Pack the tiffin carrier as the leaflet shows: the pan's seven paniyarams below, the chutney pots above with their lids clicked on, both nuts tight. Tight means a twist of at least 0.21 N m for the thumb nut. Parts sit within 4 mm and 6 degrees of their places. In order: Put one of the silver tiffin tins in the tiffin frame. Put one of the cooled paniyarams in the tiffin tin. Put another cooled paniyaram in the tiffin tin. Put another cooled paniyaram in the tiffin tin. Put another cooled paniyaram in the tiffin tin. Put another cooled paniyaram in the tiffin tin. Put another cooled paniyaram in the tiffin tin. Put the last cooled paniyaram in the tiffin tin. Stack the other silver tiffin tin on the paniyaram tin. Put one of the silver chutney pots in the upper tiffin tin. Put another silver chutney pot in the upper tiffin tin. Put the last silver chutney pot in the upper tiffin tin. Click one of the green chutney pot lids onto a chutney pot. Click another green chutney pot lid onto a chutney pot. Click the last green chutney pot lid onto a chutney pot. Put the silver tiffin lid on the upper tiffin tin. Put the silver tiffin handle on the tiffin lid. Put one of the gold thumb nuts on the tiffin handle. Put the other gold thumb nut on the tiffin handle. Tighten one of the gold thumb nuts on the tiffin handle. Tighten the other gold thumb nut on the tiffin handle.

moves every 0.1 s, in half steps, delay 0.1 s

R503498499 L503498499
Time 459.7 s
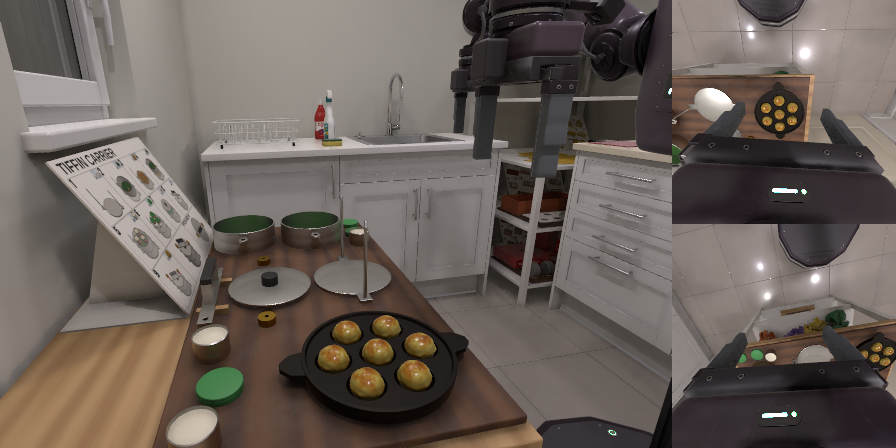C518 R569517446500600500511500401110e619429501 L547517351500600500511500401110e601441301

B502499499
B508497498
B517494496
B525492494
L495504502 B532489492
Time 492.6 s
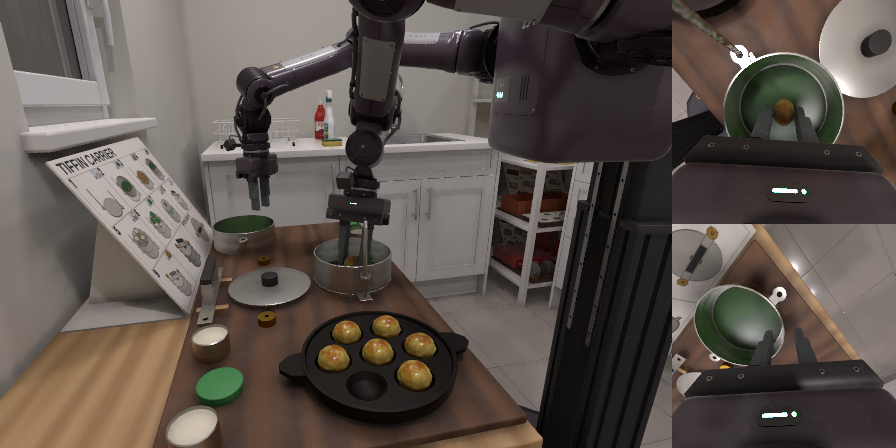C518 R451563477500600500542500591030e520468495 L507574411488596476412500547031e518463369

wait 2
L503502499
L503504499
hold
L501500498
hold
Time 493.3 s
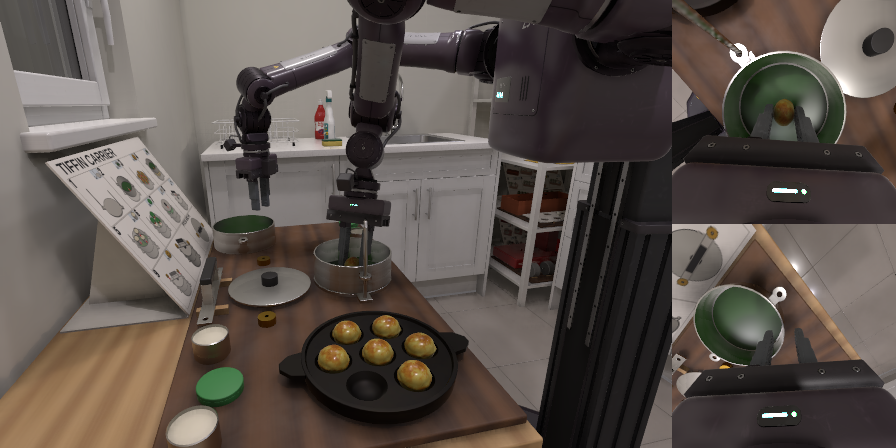C518 R451563477500600500542500591030e520468495 L507574411488596476412500547031e518464369

hold
L503500499500500500515
L503500499500500500509
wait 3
L502498496
L502496496
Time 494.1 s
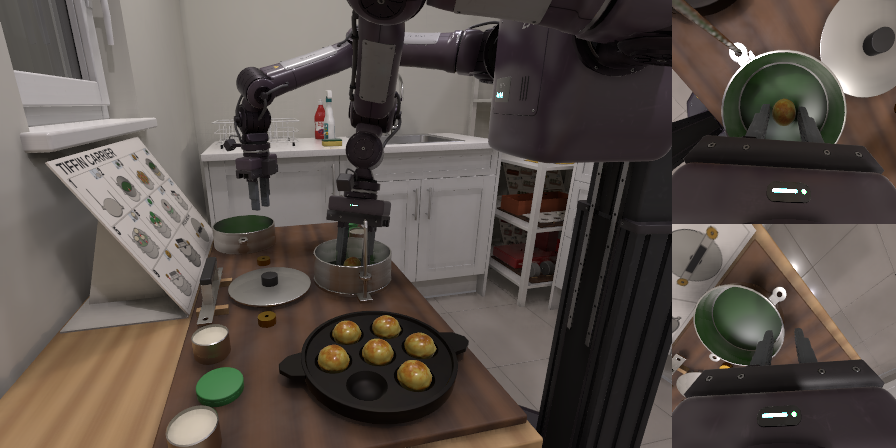C518 R451563477500600500542500591030e520468495 L507575411488596475412501547040e518464369

L501482498
L501466498
L501462498e505474498
L504464497e506472497
L509460491500502500500e508466493
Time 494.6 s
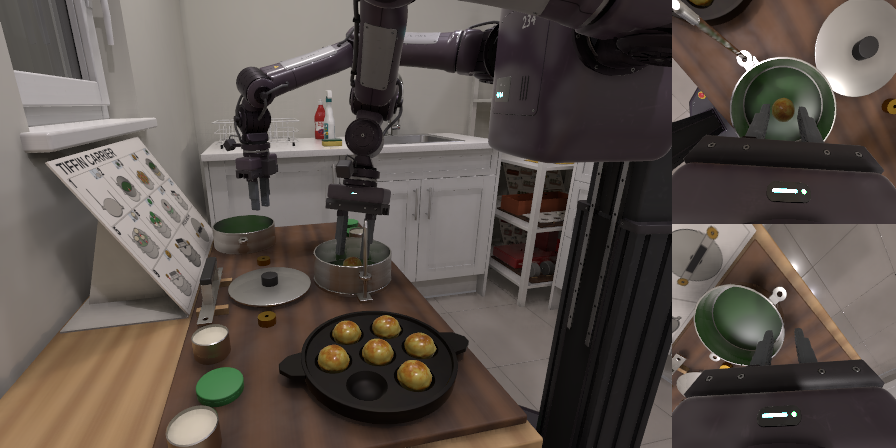C518 R451563477500600500542500591030e520468495 L506568411488596476412500547040e518460368

L515458483503506499505e513452484
L533464463505514498500e511452456
L549476440507522495500e506466427
L558486422510530494500e508474403
L560494410511534492500e515480388
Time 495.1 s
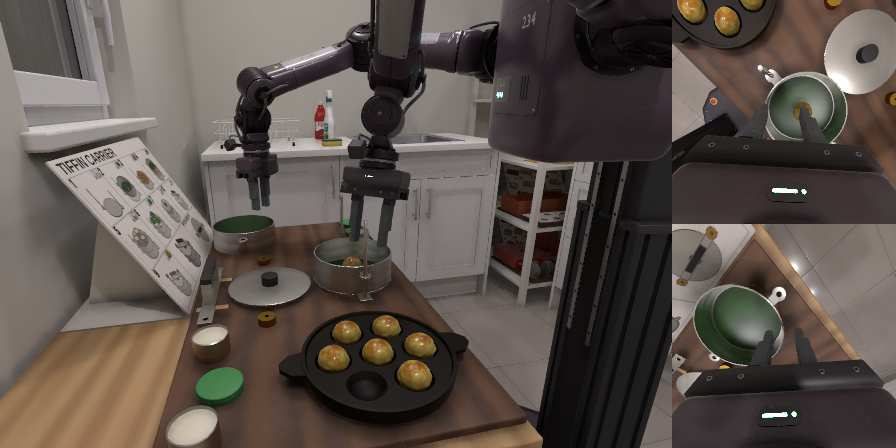C518 R451563477500600500542500591030e520468495 L515559401487597482419500558045e521448358

L549496401510534489500e529486375
L534496396508534488500e543488365
L523496390508536488500e562496359
L515496388508536488500e579508356
L512496394508534488500e590538357
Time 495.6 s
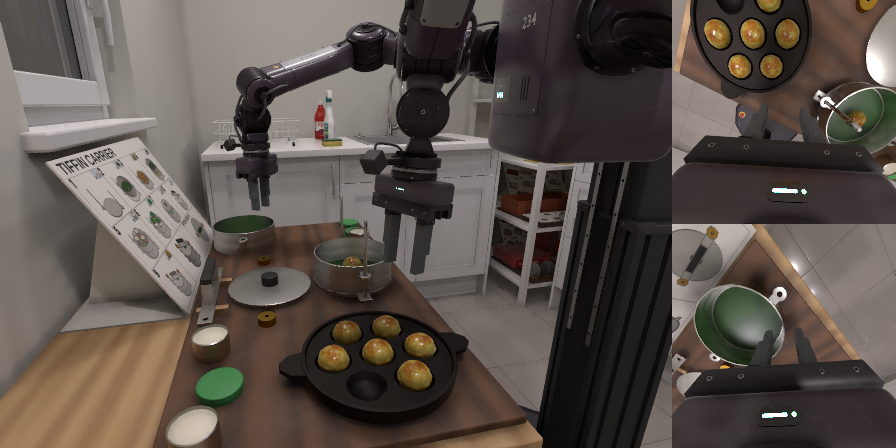C518 R451563477500600500542500591030e520468495 L525558373492600494443500582045e532444322

L512498403506532489500e593566368
L512508421503526490500e577574404
L508518441501518494500e554566440
L503524468499510497500e526550468
L502526488e500536491
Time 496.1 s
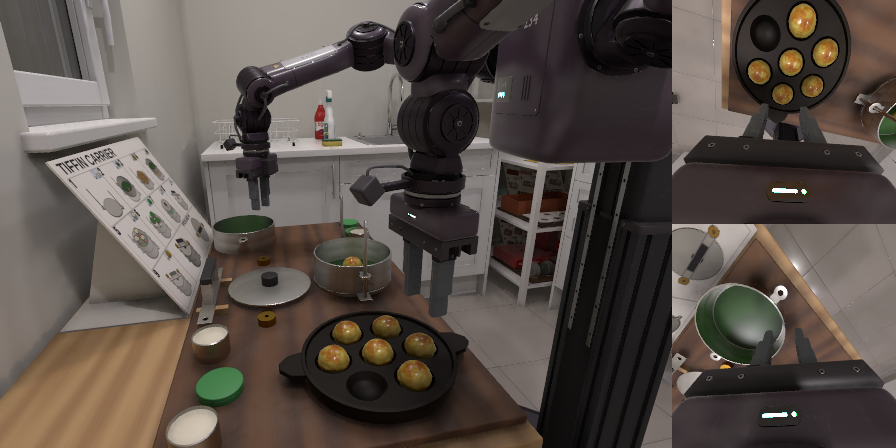C518 R451562477500600500542500591030e520468494 L527560352500600500463500593045e555459292

L502518496
L503504499500500500500
L502498501
hold
hold
hold
